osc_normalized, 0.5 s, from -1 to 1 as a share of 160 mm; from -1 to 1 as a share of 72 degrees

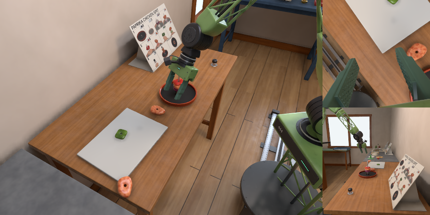R 713 -126 214, 41 21 -89, 47 -88 1, 63. Base. Camera 841 575 815, -9 -72 -69, -99 13 -1

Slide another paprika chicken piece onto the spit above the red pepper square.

[0.373, 0.487, -0.166, -0.006, -0.053, -0.168, -0.80, 0.000, 0.000, 0.000]
